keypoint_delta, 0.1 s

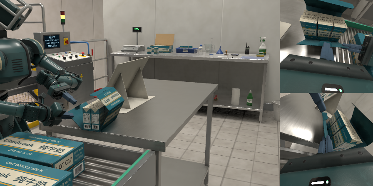R -318 411 1301, 56 31 77, 67 -71 -21, 1. L -322 369 1401, 78 50 -37, -43 0 -90, 0. Base. Camera 471, 0 23 97, 100 0 0

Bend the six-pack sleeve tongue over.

R499500499503497500497504502 L491501502499501497502500505 B500500500
